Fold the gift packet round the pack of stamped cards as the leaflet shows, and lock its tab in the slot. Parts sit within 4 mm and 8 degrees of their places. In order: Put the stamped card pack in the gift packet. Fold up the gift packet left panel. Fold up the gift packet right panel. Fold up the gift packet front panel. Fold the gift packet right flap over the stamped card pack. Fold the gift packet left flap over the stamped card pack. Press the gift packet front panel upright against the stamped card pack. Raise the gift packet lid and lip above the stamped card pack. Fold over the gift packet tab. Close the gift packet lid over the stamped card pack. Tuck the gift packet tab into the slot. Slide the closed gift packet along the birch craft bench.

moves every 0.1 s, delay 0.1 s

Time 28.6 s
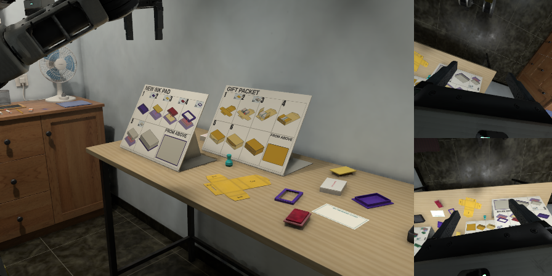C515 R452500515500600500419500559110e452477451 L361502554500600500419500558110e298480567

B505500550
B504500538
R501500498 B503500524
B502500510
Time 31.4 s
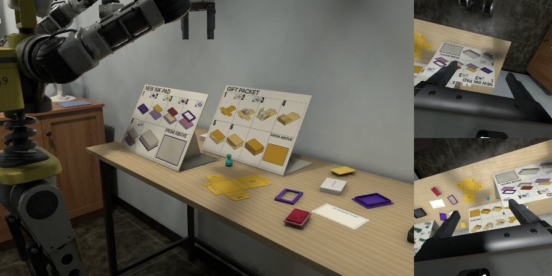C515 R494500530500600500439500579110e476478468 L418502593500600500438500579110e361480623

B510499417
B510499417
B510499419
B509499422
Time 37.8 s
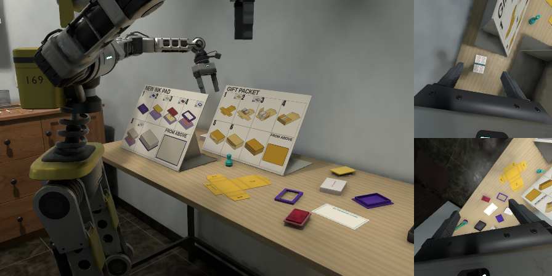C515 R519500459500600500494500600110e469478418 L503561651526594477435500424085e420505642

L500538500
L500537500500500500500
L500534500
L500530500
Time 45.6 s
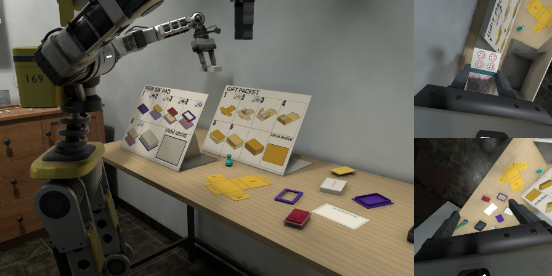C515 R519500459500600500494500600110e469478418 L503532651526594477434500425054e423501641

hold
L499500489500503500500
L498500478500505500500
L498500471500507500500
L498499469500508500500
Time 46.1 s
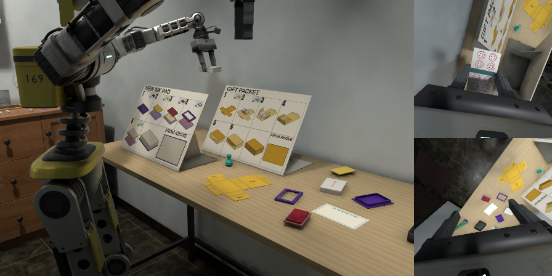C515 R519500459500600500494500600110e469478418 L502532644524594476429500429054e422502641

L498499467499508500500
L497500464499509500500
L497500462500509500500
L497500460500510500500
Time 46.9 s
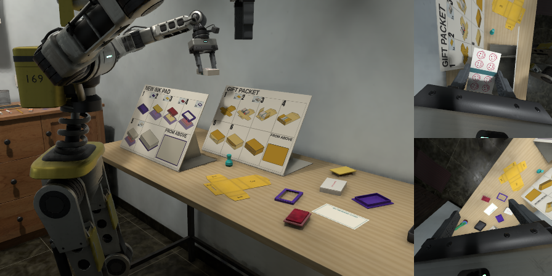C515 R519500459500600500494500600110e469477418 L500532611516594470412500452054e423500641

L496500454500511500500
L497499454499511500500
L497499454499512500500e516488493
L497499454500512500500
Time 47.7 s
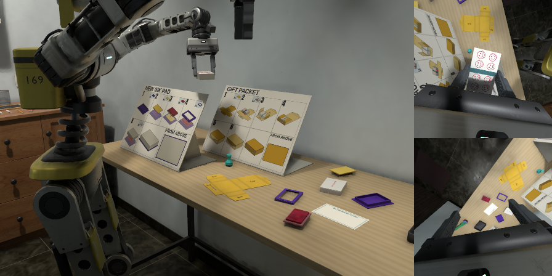C515 R519500459500600500494500600110e469478418 L497532574506594466402500481054e435493636

L496500457500511500500
L496500457500511500500
L496500458499510500500
L497499460499510500500e523489479
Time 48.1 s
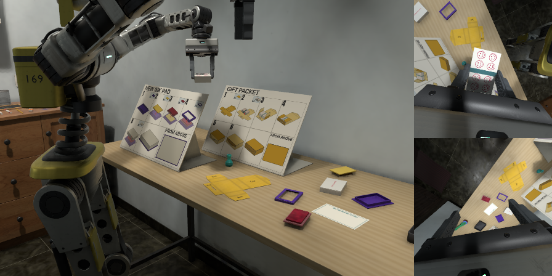C515 R519500459500600500494500600110e469478418 L495532553500594466400500499054e448487627

L497499462499510500500
L498498464500509500500
L497498466500508500500
L498499468500508499500
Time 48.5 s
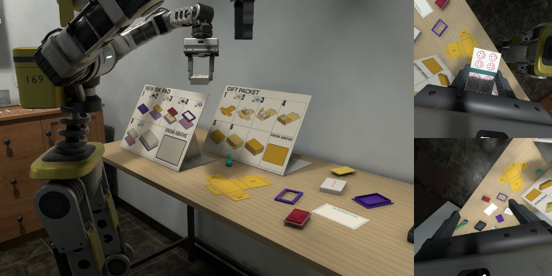C515 R519500459500600500494500600110e469478418 L494532539496594466401499511054e456484619

L498499471499507499500
L498499475499506500500e512494481
L498499485500504500500
hold
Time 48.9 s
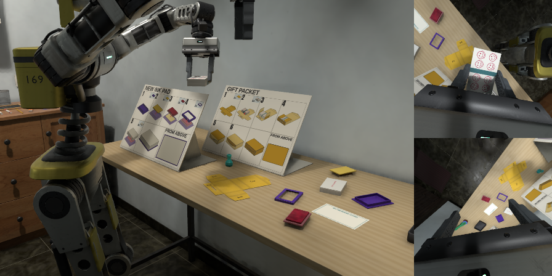C515 R519500458500600500494500600110e469478418 L492531527493594467402500521054e463481609

L500500500
hold
hold
B499500495
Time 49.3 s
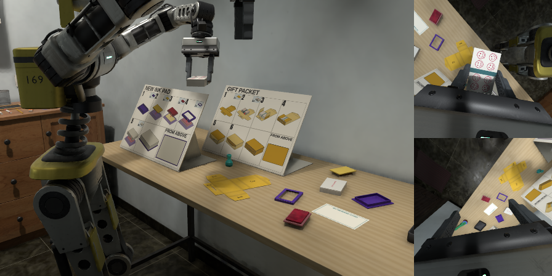C515 R519500459500600500494500600110e469478418 L493531527493594467402500521054e463481609

B497500487
B494500477
R499500499 L499499499 B492500467
B491500458
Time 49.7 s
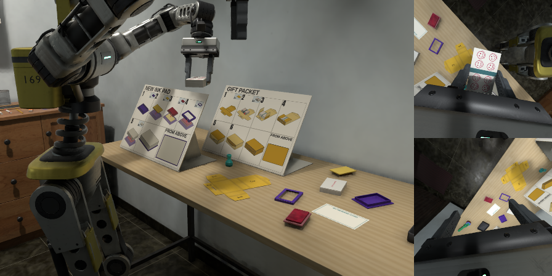C515 R514500451500600500500500600110e461478414 L491531521491594467404500527054e467481605

R499500499 B489501450
R500500499 L500500499 B487501442
B486501436
B485501430
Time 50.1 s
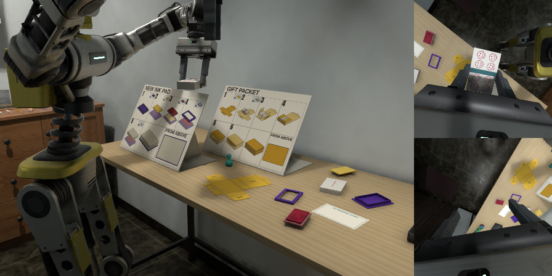C515 R497500433500600500516500599110e439478405 L486531506485594469410500543054e476481593

R499500499 B483501425
B482501421
B482501419
B482502417
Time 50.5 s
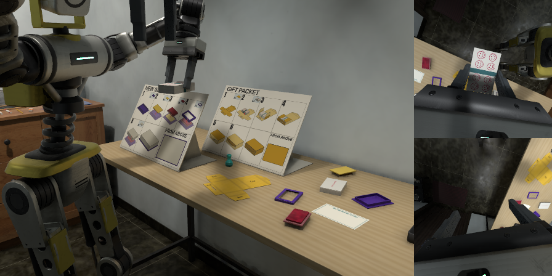C515 R468500413500600500539500592110e405478399 L475531486479594474422500562054e485481573

B482502417
L500500500 B482501418
B482501420
B483501423
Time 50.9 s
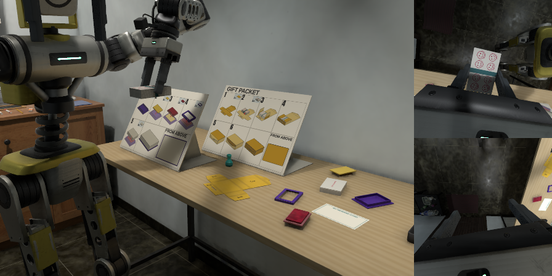C515 R435500400500600500560500580110e370478402 L459531469473594479439500580054e490481551

B484501427
B485501433
R501500500 B487501439
B488501446
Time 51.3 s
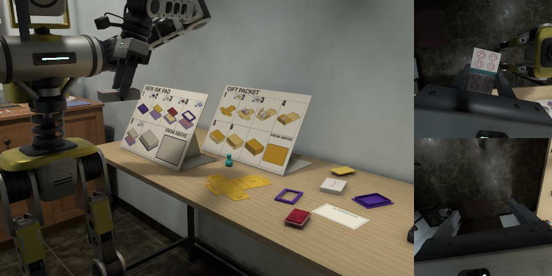C515 R405500396500600500575500567110e342478410 L442531459469594485457500590054e489481533

B490500454
B492500463
R501500500 L501499501 B494500473
B496500482
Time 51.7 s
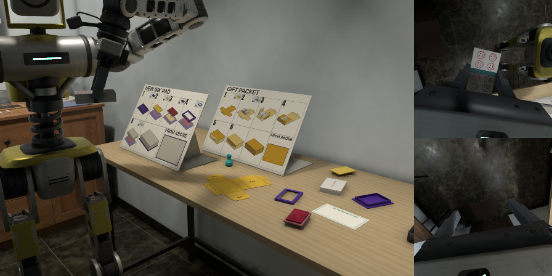C515 R388500396500600500582500557110e327478417 L432531454468594489467500594054e487481522

R502500501 L502500501
B504500498
B513500500
B525500500
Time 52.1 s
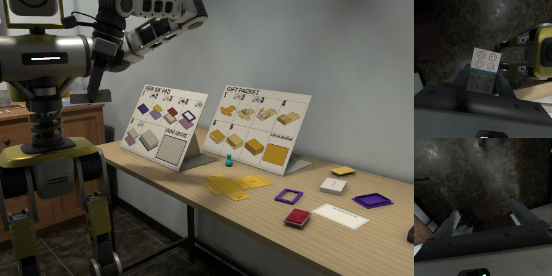C515 R387500395500600500583500556110e326478418 L432531453468594489469500595054e488481521

B536500500
B545500500
B553500500
B560500500
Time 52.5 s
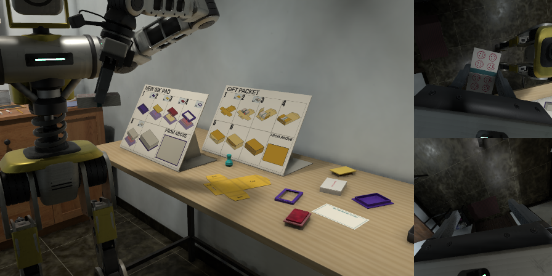C515 R397500380500600500583500556110e337478402 L443531437468594489468500595054e499481505

B565500499
B567500499
B568500500
R500500500 B567500500
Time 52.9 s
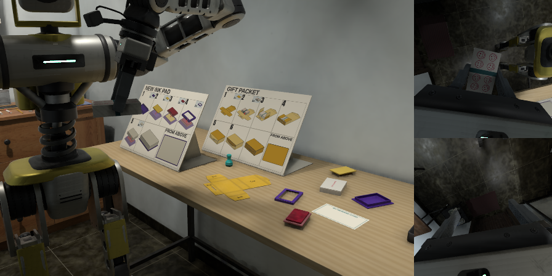C515 R413500356500600500583500556110e353478378 L459531414468594489469500595054e515481481

B565500500
B560500500
B554500500
B546500500
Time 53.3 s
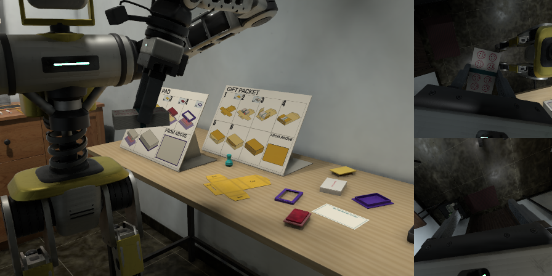C515 R428500334500600500583500556110e368478357 L474532392468594489469500595054e529481460

L499499501 B536500500
B526500500
B515500499
B505500500
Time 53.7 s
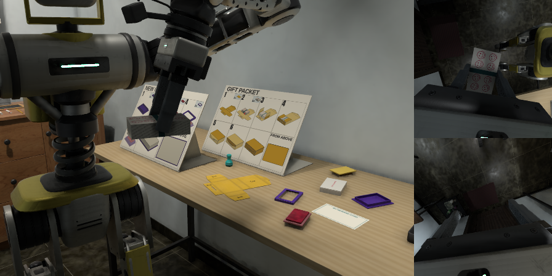C515 R435500324500600500583500556110e375478347 L480532382467594490469500595054e536481449

B500500505
B501500512
B503500518
B504500525
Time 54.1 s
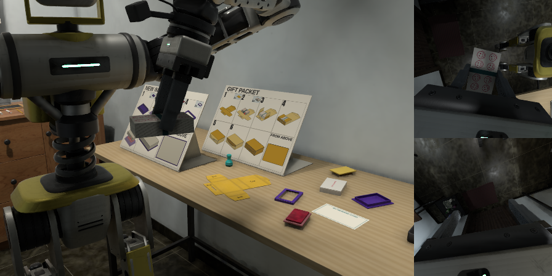C515 R437500325500600500581500558110e376478346 L482531383468594488467500594054e536481451

R501500500 L501500500 B504500531
B505500538
R501500501 B506500544
B507501549
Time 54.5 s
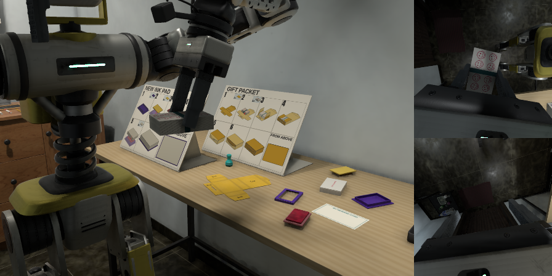C515 R451500326500600500575500566110e387478341 L490531388469594485458500591054e537481460

B507501555
B508500560
B508500565
L500500500 B509501569
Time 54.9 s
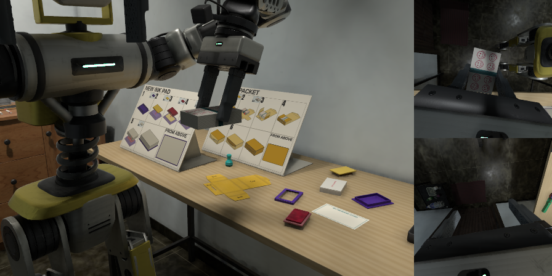C515 R478500331500600500561500579110e414478334 L503531400473594480441500581054e536481481

R501500500 B509501573
B510501577
B510500580
L500499500500499500500 B510500582
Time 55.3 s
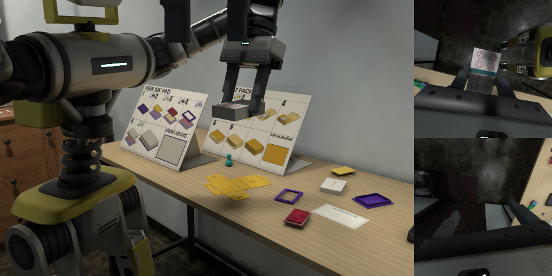C515 R507500344500600500542500591110e444478332 L516531417478594474424500565054e529481503

B511501584
L500500501 B511501585
B511501586
B511501587
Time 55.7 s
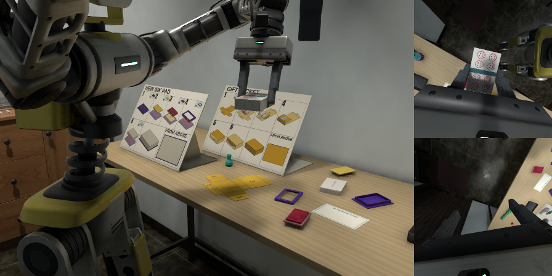C515 R535500366500600500518500598110e477478339 L526531439485594469410500544054e517481526

B511501587
B511501586
B511501585
B511501583
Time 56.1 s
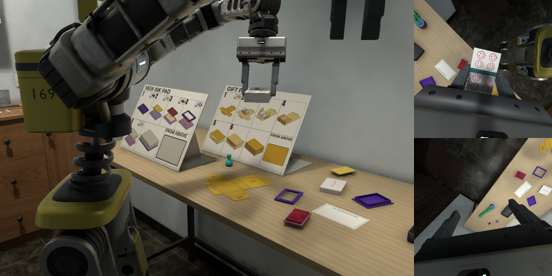C515 R555500391500600500496500600110e500478349 L529531460492594467403500522054e503481541

B510501581
B510500578
B509500575
B509501571
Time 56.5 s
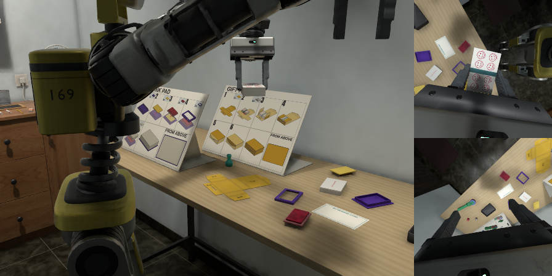C515 R570500424500600500470500595110e531478373 L527531484501594466400500496054e478481557

B509501567
B508500562
B507500557
L500499498 B506500552
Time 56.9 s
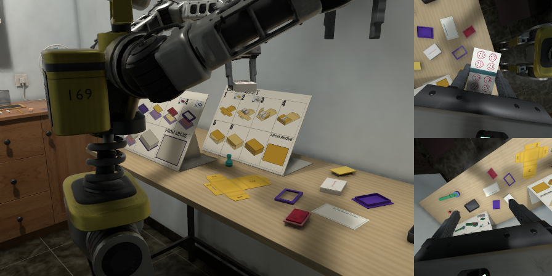C515 R575500450500600500453500588110e547478392 L522531501508594467403500478054e460481563

B506501547
B505500541
R500500499 B505500534
L500500499500501500500 B504500528
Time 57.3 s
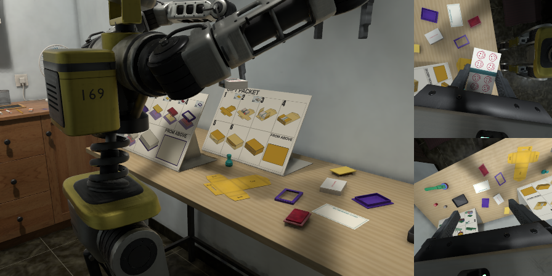C515 R576500468500600500442500581110e555478407 L517531511512594468406500466054e448481566

B503500521
B502500514
R500500499 B501500508
hold
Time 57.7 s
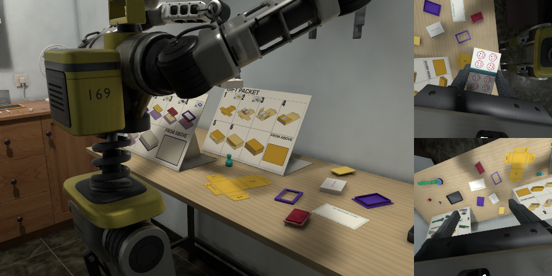C515 R575500474500600500438500579110e557478412 L514531515513594468407500462054e443481566

hold
hold
hold
L500511500
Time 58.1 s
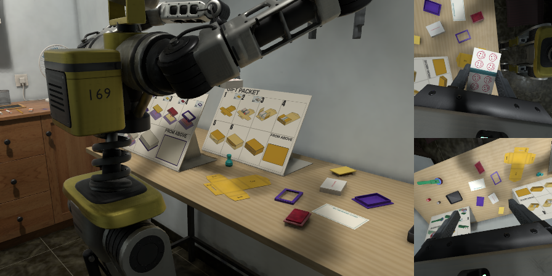C515 R575500474500600500438500579110e557478412 L514531515513594468407500462054e443481566

L500523501
L499531501
L499533501
L499537501
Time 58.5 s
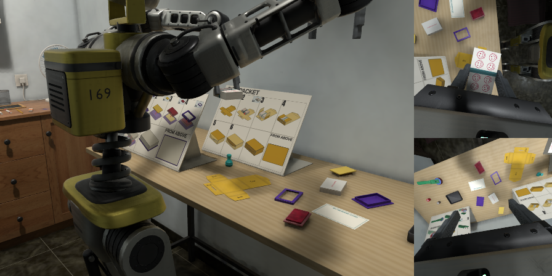C515 R575500474500600500438500579110e557478412 L514543515513594468407500462054e444486568

L500540501e505514503
L500543501500499500500
L500544500
L500544500
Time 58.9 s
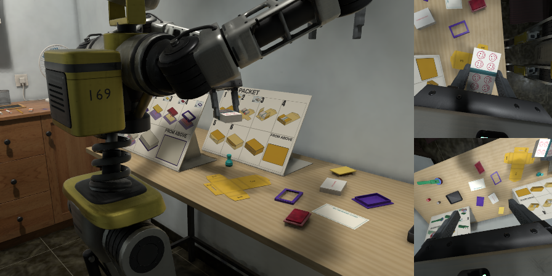C515 R575500474500600500438500579110e557478412 L514561516513594468408500461054e447493569

L499545500
L499544501e509518500
L499544501
L500542501
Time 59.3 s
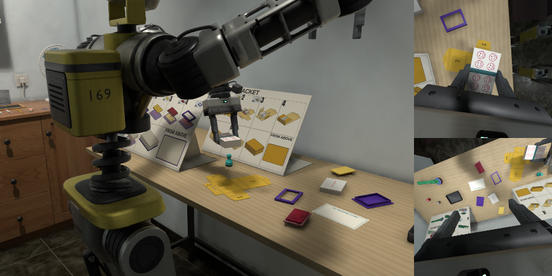C515 R575500474500600500438500579110e557478412 L514580516513594468408500461054e451502570

L500541501500499500500
L500538501
L499535501
L499531501
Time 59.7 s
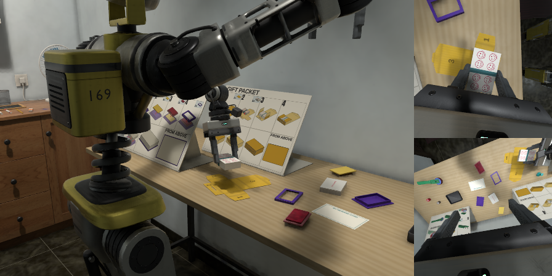C515 R575500474500600500438500579110e557478412 L514597516513594468408500461054e454511569

L499527501
L500516500
L500505500
hold
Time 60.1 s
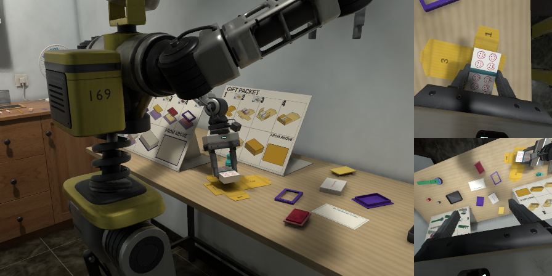C515 R575500474500600500438500579110e557478412 L514604516513594468408500461054e455515568

hold
hold
L500503500e503499499
Re500499499 L500506500
L500509499
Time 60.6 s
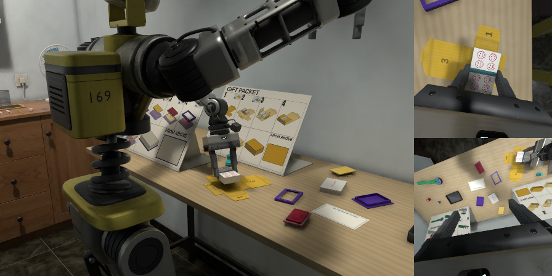C515 R575500474500600500438500579110e557478413 L514606516513594468408500461054e456515568

L501509499
L500511499
L501507500
L500504500
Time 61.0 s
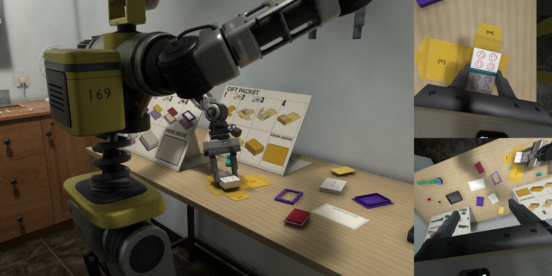C515 R575500474500600500438500579110e557478412 L514610516513594468408500461054e458517567

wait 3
L500500500
L500501500
hold
L500501500
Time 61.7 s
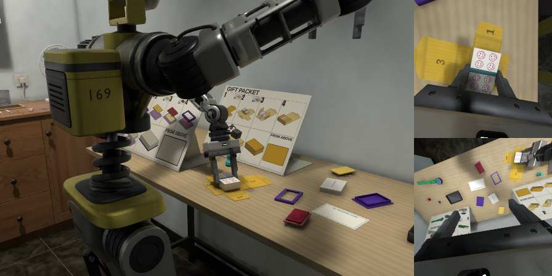C515 R575500474500600500438500579110e557478412 L514610516513594468408500461054e458518567

L500501500
L500501500
L500501500
L500501500
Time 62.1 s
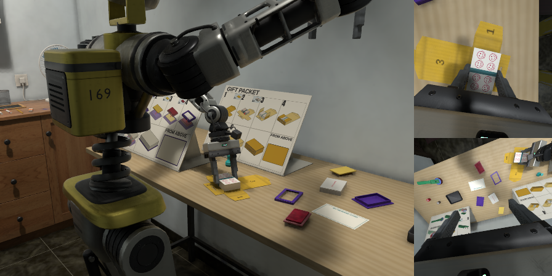C515 R575500474500600500438500579110e557478412 L514611516513594468408500461054e458518567

L500501500
L500501500
L500501500
L500501500
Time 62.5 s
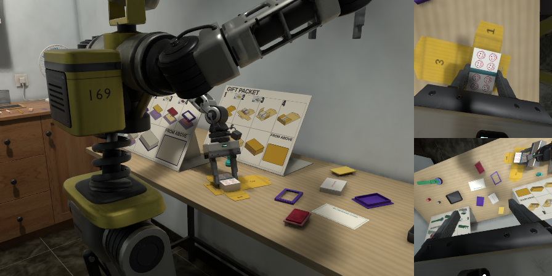C515 R575500474500600500438500579110e557478412 L514611516513594469408500461054e458518567

L500501500
L500501499
L500501499
L500501500
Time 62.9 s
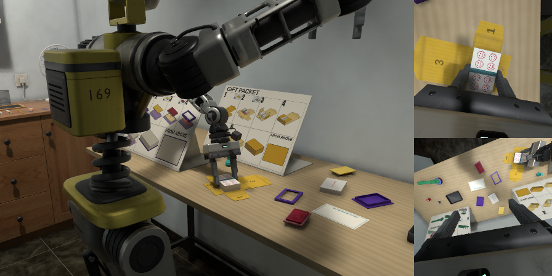C515 R575500474500600500438500579110e557478412 L514612516513594469408500461054e458519567

L500501500
L500501500
L500502500
L500500500
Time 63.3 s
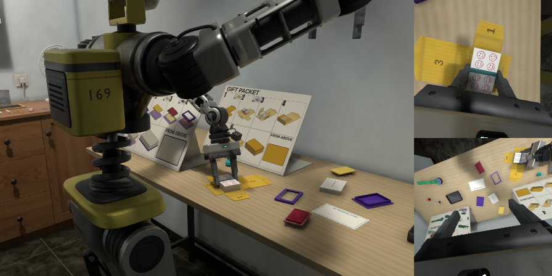C515 R575500474500600500438500579110e557478412 L514612516513594468408500461054e458519567

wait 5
L500500500500500500525
hold
hold
hold
